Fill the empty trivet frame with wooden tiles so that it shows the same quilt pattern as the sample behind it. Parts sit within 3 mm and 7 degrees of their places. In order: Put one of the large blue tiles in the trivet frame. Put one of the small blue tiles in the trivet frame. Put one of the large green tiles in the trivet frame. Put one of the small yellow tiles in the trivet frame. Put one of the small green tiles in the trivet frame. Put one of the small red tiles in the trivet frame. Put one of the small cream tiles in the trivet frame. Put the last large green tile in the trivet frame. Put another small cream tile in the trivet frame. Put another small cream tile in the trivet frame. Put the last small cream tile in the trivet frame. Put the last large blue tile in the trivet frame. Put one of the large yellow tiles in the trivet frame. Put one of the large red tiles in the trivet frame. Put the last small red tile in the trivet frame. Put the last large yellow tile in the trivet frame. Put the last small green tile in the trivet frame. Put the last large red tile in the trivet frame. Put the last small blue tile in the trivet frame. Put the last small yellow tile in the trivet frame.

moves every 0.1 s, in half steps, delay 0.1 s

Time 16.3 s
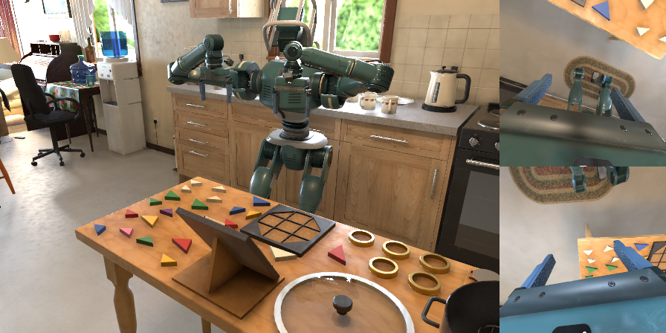C522 R467576617500600499589500455110e421553667 L538581578499600501411499546110e608547572

hold
B501501500
B504504500
B509509500
B513514500
B517519500
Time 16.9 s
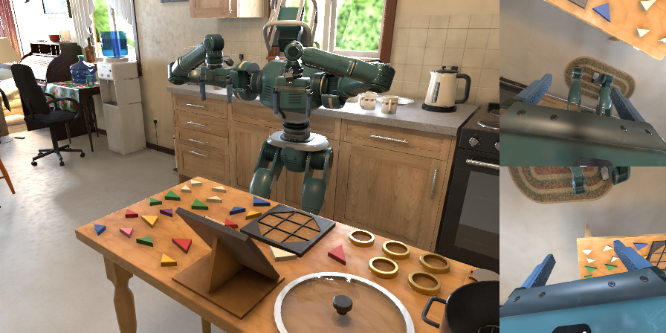C522 R468576615500600499589500455110e422553665 L539580576499600500411499546110e609547569

B521522501
B524525501
B527529500
B529532500
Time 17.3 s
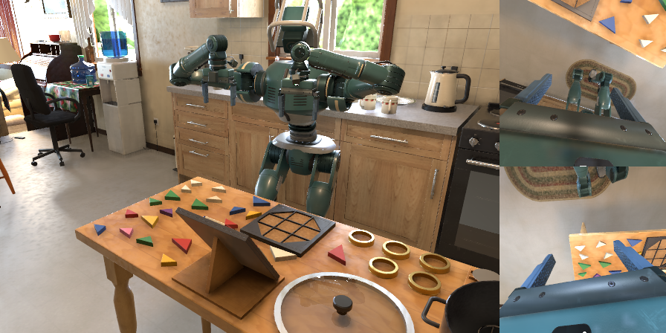C522 R472576603500600499589500455110e426553653 L543580564499600501411499546110e614547557

B531534500
B533536501
B535537501
B535538501
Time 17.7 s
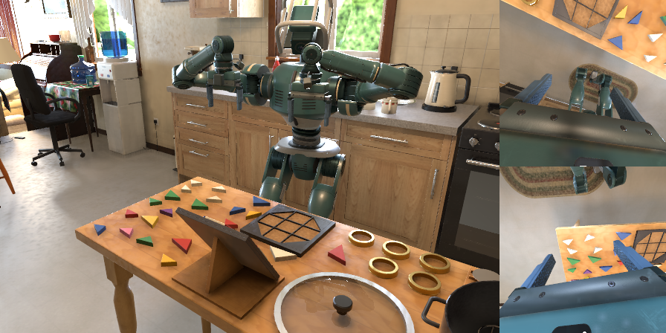C522 R479576584500600499589500455110e433553634 L550581545499600501411499546110e620547539

B535538500
B535537500
B534536500
B532534501
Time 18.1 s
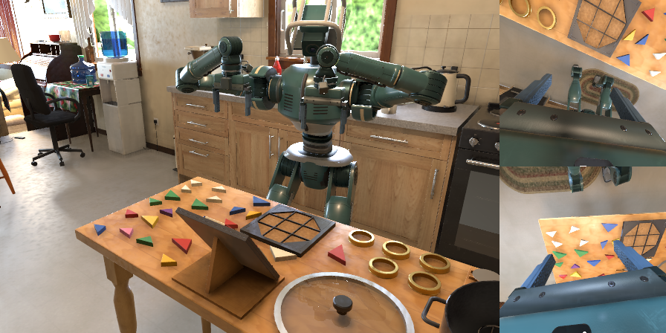C522 R487576563500600499589500455110e440553613 L558581524499600501411499546110e628547518

B530532501
B528530501
B525527500
B522524500
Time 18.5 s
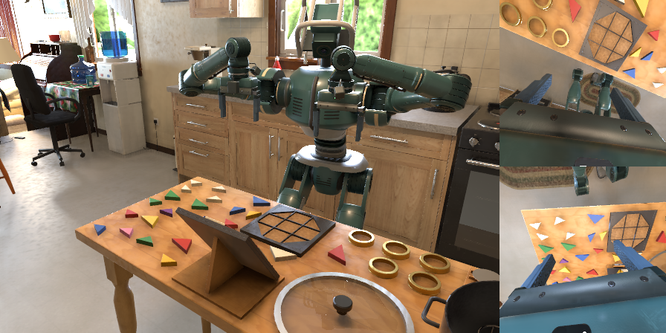C522 R494576544500600499590500455110e447553594 L564581506499600501411499546110e635547499

B519520500
B515516500
B510511500
B506507500
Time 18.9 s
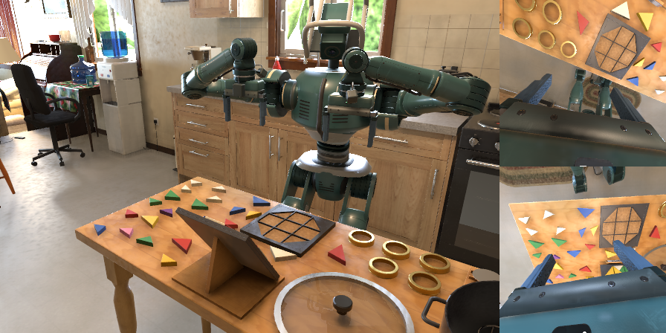C522 R498576532500600499590500455110e451553582 L569581494499600501411499546110e639547488

hold
hold
hold
hold
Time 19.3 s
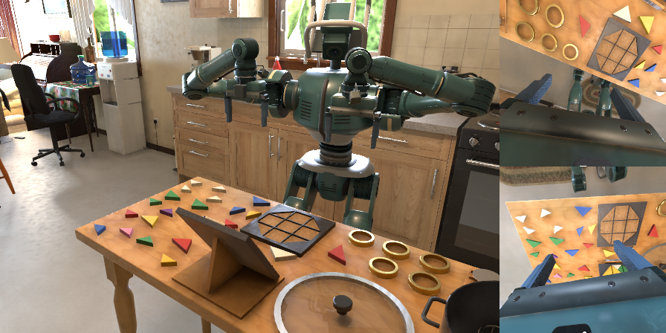C522 R499576531500600499590500455110e452553580 L569581492499600501411499546110e640547486

hold
R503506500500504500470 L510500502
R504516502500510500500e497494508 L521500503e524492509
R507526502500518500500e495488515 L535502507e540486515
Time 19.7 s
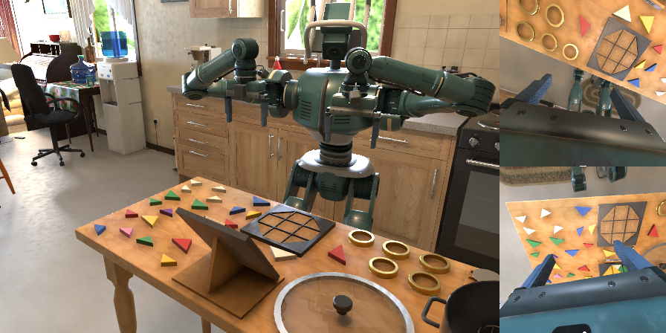C522 R499576531500600499589500454107e452553580 L570581492499600501411499546110e641547486

R508532501500524500500e496486517 L547500512
R510540502500528500500e496488517 L560500514
R511544504500532500500e495490515 L564500513
R511546504500534500500e496492514 L566502514
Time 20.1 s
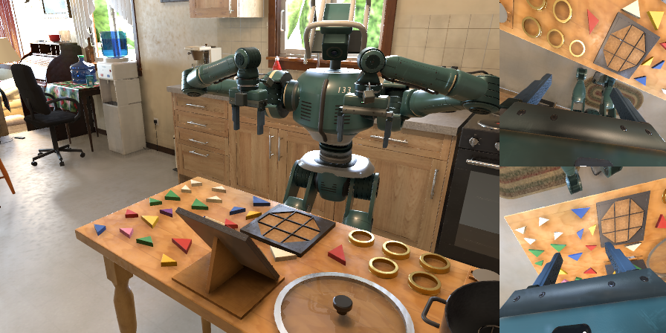C522 R500583531499600499580500440080e451551583 L580581494499600500411499546110e651546489

R511548504500534500500 L564502516
R510546505500534500500 L566502514
R510546505499532498500 L567502513
R511548506499532498500 L566502514
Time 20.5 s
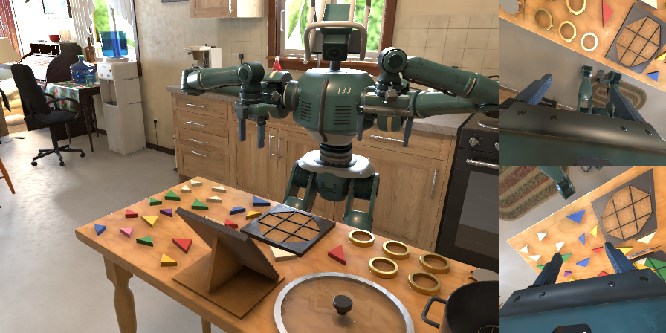C522 R503594531499600500562500422080e451551585 L594581497499600500411499546110e665550495

R512550505500534500500 L566502514e558516542
R511548504500532500500 L564504513
R511548504500532500500 L564504516
R508542503500530500500 L559502515
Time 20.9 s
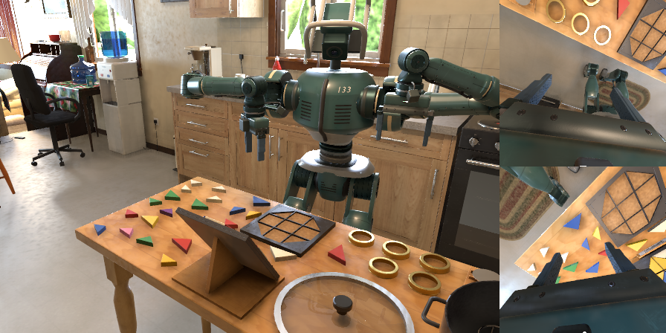C522 R505604532499600500541500409080e450555584 L609582500499600500411499546110e677554504

R507536502500526500500 L552500511
R506528500500520500500 L541502507
R506520500500514500500 L527502506
L513500502
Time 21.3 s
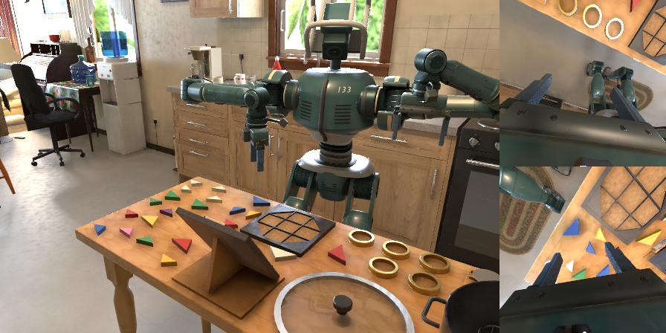C522 R507612533499600500522500403080e450558583 L620582502499600501411499546110e686559513

R500502500
L500500500
hold
R500500500500500500480
R501504502500506500500e500494500
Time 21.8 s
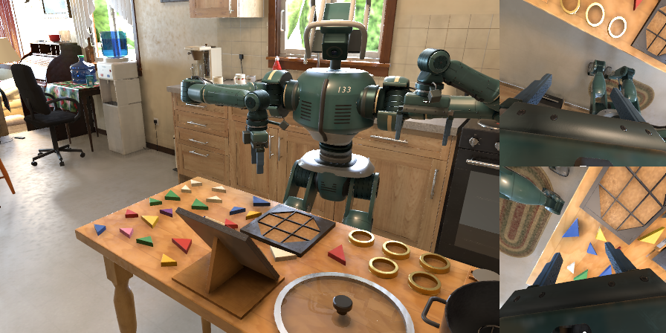C522 R507613533499600500520500402080e450559583 L622582503499600501411499546110e687560514

R500510503500512500500
R498516504500518500500
R498522507500524500500
R498526507500530500500
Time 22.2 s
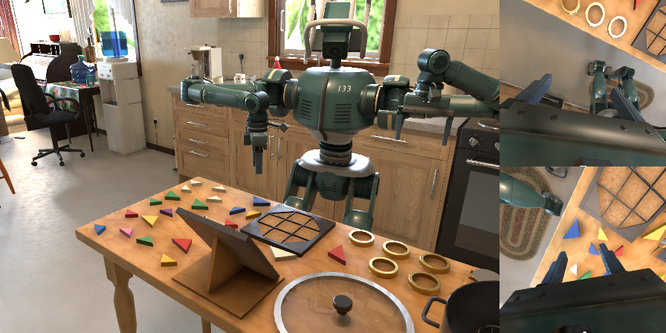C522 R507615533499600500512500401060e450559584 L622582503499600501411499546110e687559514

R498528507500532500500
R499528508500534500500
R499528508500534500500
R501528507500534500500
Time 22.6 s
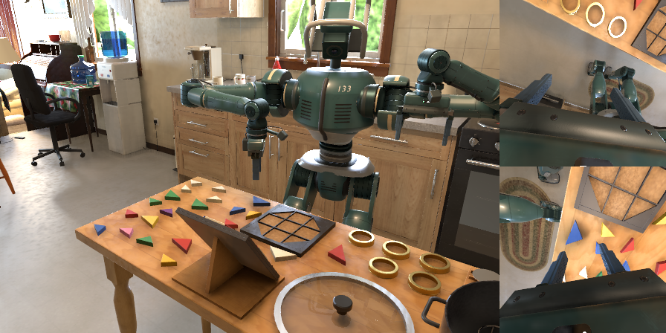C522 R506621535499600500488500401060e449561585 L622582503499600501411499546110e687559514

R502528509500534500500
R502530509500534500500
R501530507500534500500e498508501
R501530507500534500500
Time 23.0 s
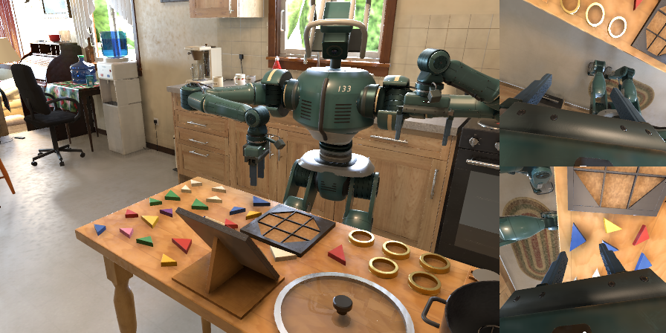C522 R506628536499600500463500407060e449565585 L622582503499600501411499546110e687559514

R501528507500534500500
R501526507500532500500
R500522506500526500500
R500516506500520500500
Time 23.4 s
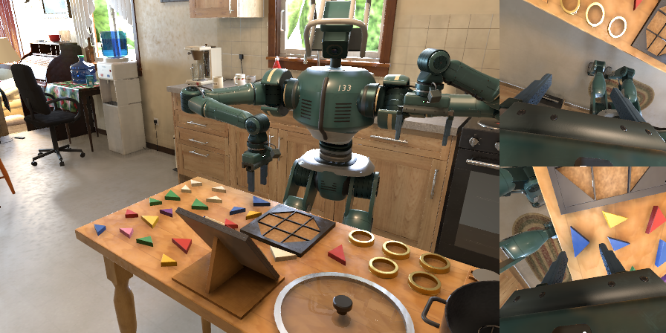C522 R506634538499600501441500420060e449567586 L622582503499600501411499546110e687559514

R500512506500514500500
hold
R500502500500502500500
hold
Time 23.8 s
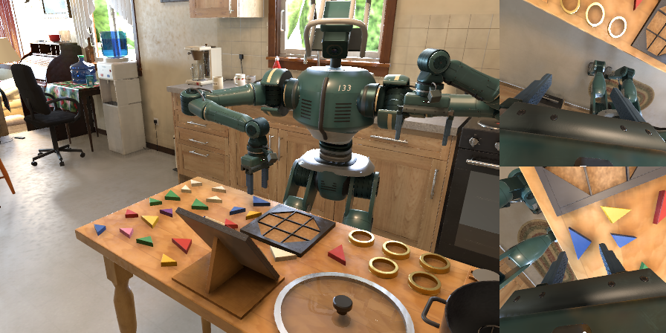C522 R506636539499600501432500426060e449569586 L622582503499600501411499546110e687559514

hold
R500508500
R498518501
R498526501
R500530503
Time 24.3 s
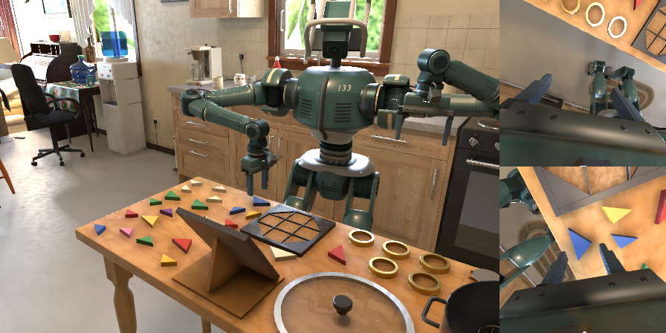C522 R506638539499600501432500427060e449570586 L622582503499600501411499546110e687559514

R500534503
R498534504500502500500
R498528501
R498522501
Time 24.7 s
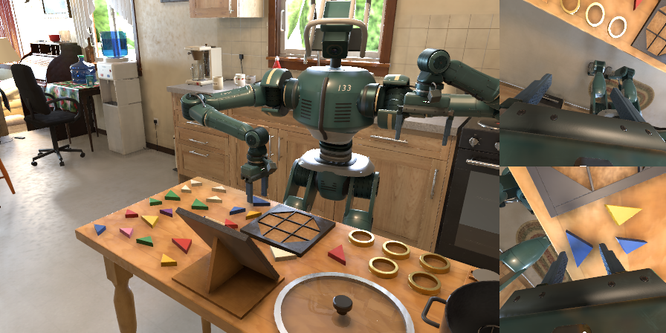C522 R506645540499600501432500427060e449573586 L622582503499600501411499546110e687559514

R498512501
hold
hold
hold
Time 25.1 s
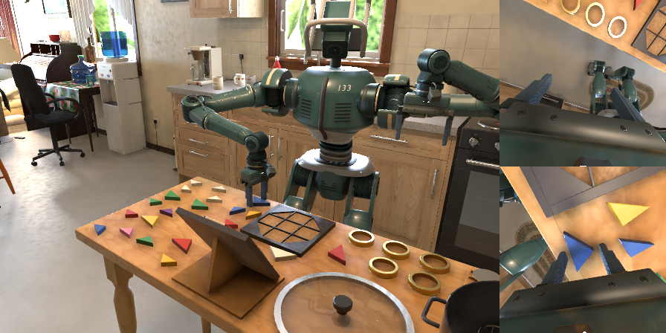C522 R506648540499600501431500427060e449575586 L622582503499600501411499546110e687559514

R500500500500500500497
hold
R500500500500500500497
hold
R500500500500500500497
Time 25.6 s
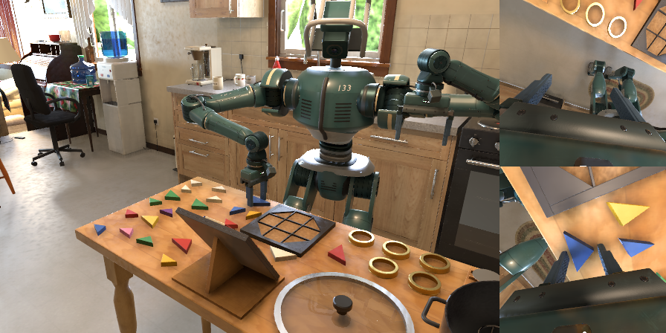C522 R506648540499600501431500427054e449575586 L622582503499600501411499546110e687559514

hold
R500500500500500500497
hold
R500500500500500500497
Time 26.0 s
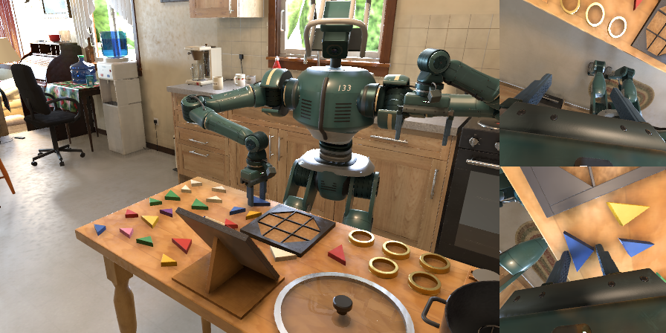C522 R506648540499600501431500427048e449575586 L622582503499600501411499546110e687559514

hold
R502500499500500500497
hold
R500500500500500500497
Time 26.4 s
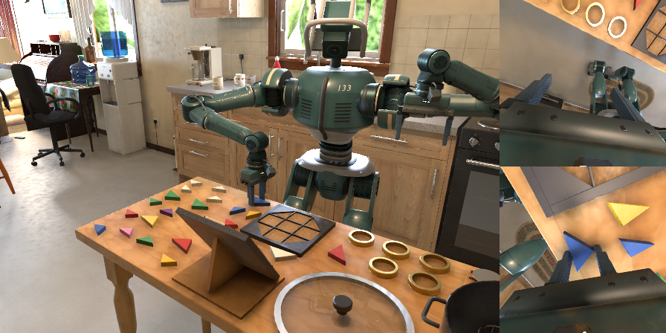C522 R506648540499600501431500427042e449575586 L622582503499600501411499546110e687559514

hold
hold
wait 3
R500482500
R502464499
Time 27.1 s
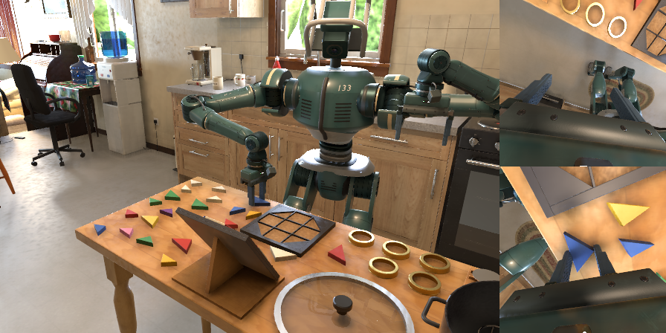C522 R506648540499600501431500427041e449575586 L622582503499600501411499546110e687559514

R503462492500494500500
R504468483500488500500
R511478470500480500500
R514486458500472500500
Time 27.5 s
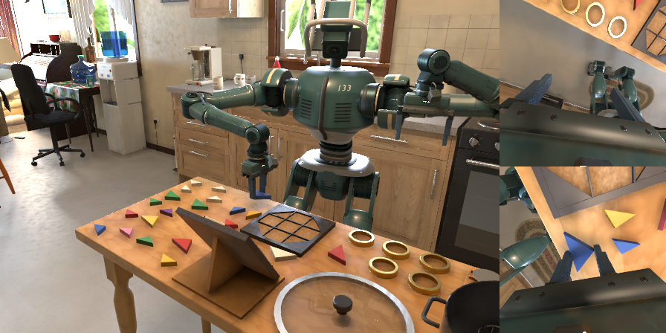C522 R507640537499600501436500423041e449572585 L622582503499600501411499546110e687559514

R516494451500466500500
R516498446500464500500e523494453
R516498446500462500500 Le500500500
R518498447500464500500e524494455
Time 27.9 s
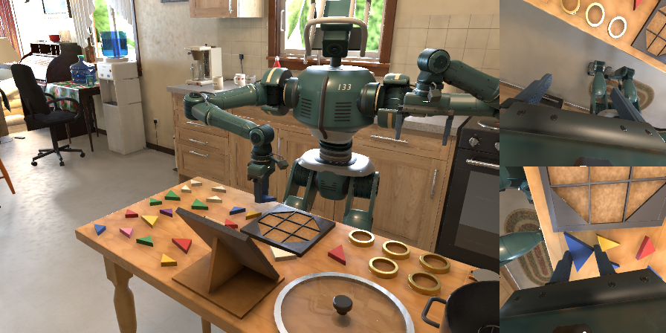C522 R510639526499600501458500409041e453570576 L621582502499600501411499545110e688558515

R518500447499464498500 Le499504498
R516500446497464500500
R516502449498464501500
R516506449500464500500
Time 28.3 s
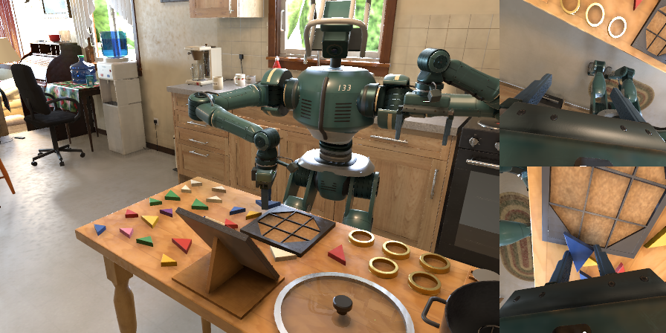C522 R514639515499600500484500401041e459569567 L621582503499600501411499546110e687559514

R516506449500466500500
R516510454499468498500
R512516465499476498500
R507520475500484500500
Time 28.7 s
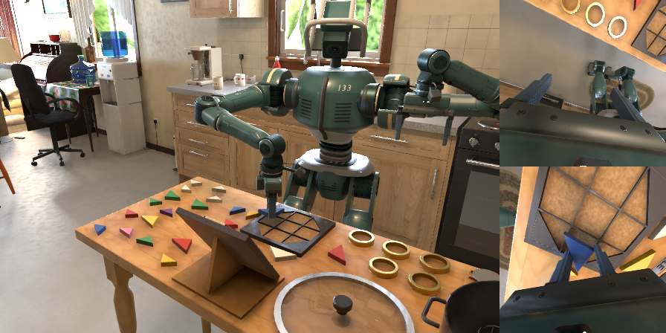C522 R517641504500600500509500400041e465570559 L622582503499600501411499546110e687559514

R504518486498492501500
R502514496
R501508502500500500500
hold
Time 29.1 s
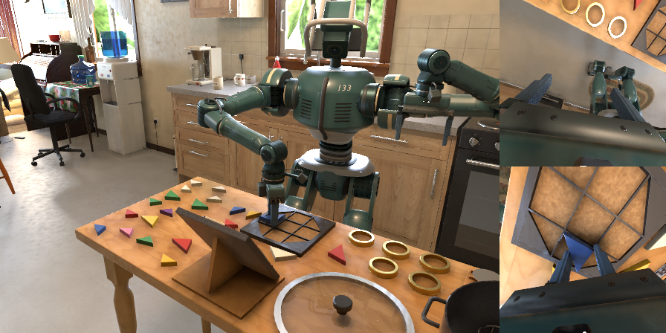C522 R518645502499600500514500401041e468572556 L622582503499600501411499546110e687559514

hold
R497500500
hold
R499504498
R500508500
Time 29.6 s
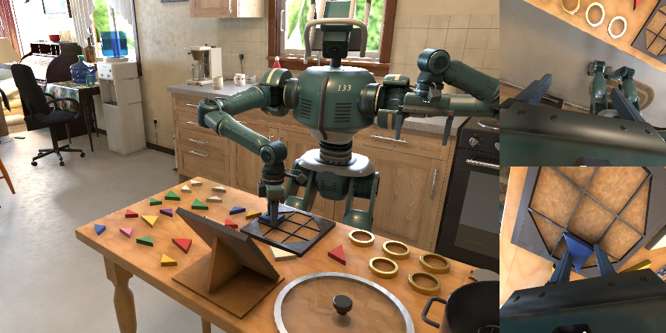C522 R518645502499600500514500401041e468572556 L621582503499600501411499546110e687559514

R501510502500498500500
R500510500
hold
R500502500
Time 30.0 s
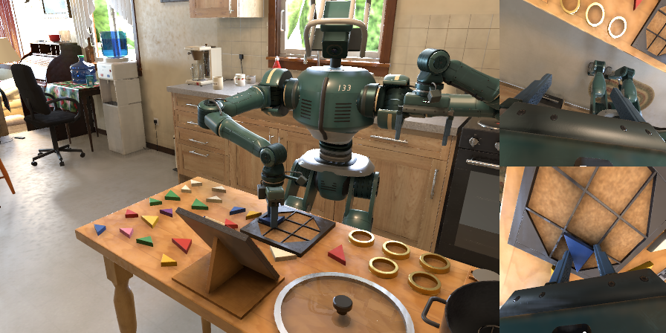C522 R518646502499600500515500401041e468573556 L621582503499600501411499546110e687559514

hold
hold
R502502499
R500502497500502500500
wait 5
R500500497
hold
hold
hold
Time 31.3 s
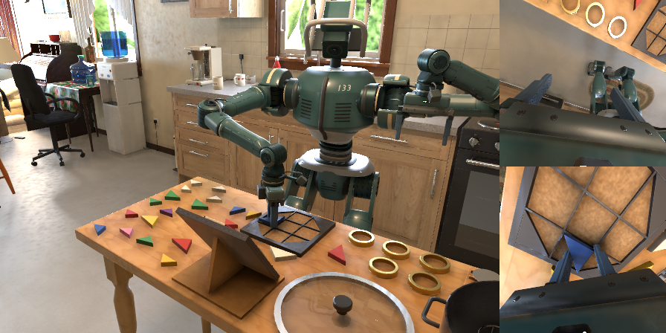C522 R518646502499600500514500401041e468573556 L622582503499600501411499546110e687559514

hold
hold
hold
R500498497
R499496496
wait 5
R502498499500500500507
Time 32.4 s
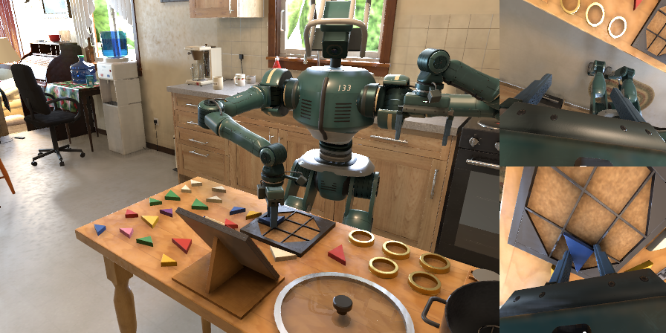C522 R518646502499600500514500401041e468573556 L621582503499600501411499546110e687559514

hold
hold
hold
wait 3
R500492500
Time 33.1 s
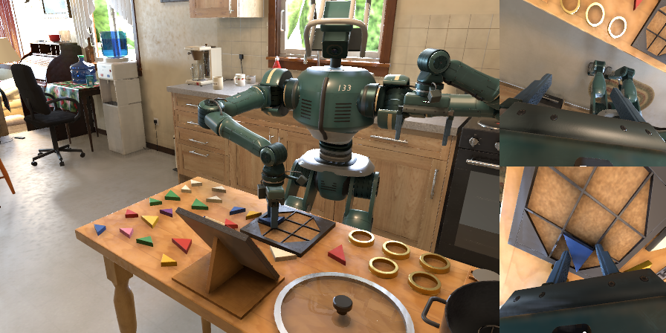C522 R518646501499600500514500401048e468573556 L622582503499600501411499546110e687559514

R496482501
R484478512499496498500
R470480526499490498500
R452486539500484500500
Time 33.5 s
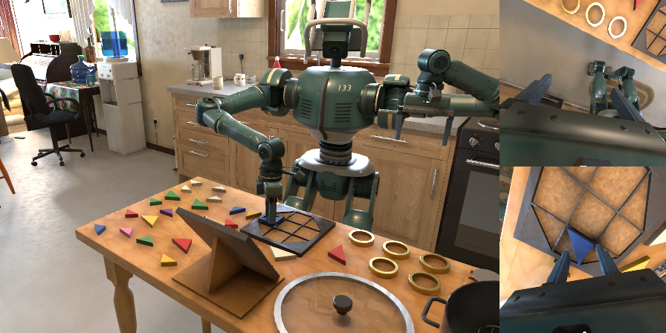C522 R516642503499600499517500401048e466571558 L622582503499600501411499546110e687559514

R440492547501480502500
R433498554501480502500
R431500558500480500500
R429504559502478499500
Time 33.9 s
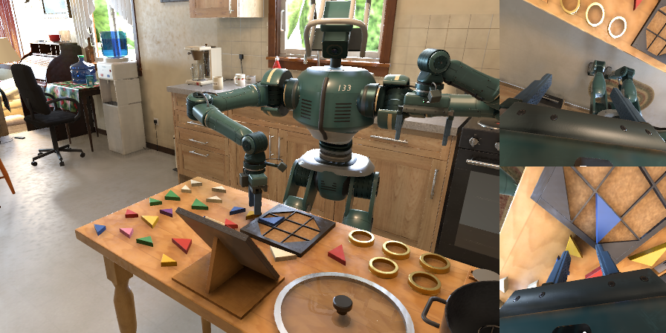C522 R503641514499600499530500405048e457569569 L622582503499600501411499546110e687559515

R435508557502480499500
R447516546500484500500
R462520533501488502500
R482524519
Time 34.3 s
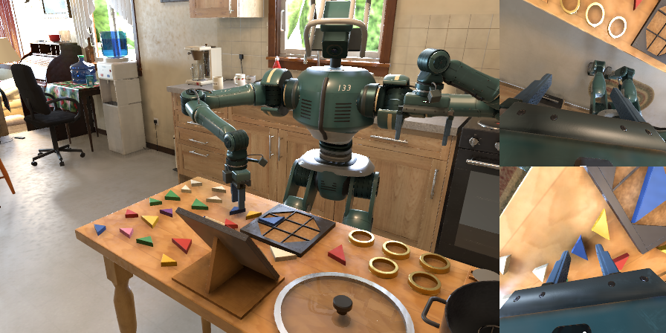C522 R490643525500600499543499410048e449569586 L621582503499600501411499546110e687559515

R497524505500498500500
R500518500
R500512500
R500508500
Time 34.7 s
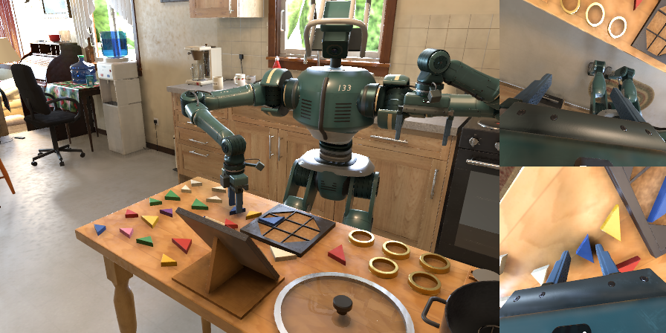C522 R489647527500600499545500411048e448571588 L622582503499600501411499546110e687559514

hold
hold
hold
R502498499500500500497
hold
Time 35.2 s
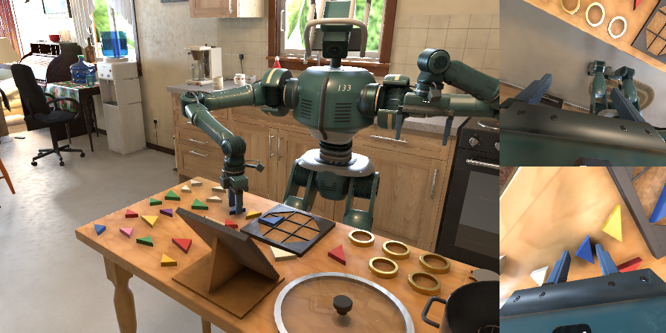C522 R489648527500600499545500411048e448572588 L622582503499600501411499546110e687559514

R500500500500500500497
hold
R500500500500500500497
R500500500
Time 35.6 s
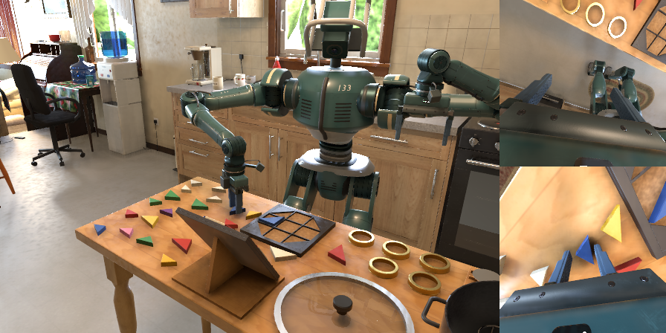C522 R489648527500600499545500411040e448572588 L622582503499600501411499546110e687559514

R500500500500500500497
hold
R500500500500500500497
hold
